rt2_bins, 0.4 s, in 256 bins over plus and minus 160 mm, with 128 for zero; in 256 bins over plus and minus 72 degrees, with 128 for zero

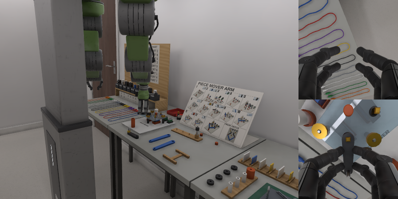R 428 240 65, 0 0 -100, -70 -72 0, 12, tips 18 -14 146, 18 14 146, -18 14 146, -18 -14 146. L 236 550 195, 0 0 -100, -91 42 0, 30, tips 18 23 147, 18 -23 147, -18 -23 146, -18 23 147. Base. Camera -314 -778 480, 59 76 -25, 79 -61 2

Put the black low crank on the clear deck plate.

0 128 128 128 128 128 128 212 128 114 131 128 147 134 128 147 134 128 110 134 128 128 128 128 128 128 195 128 128 128 128 128 128 128 128 128 128 128 128 128 128 128
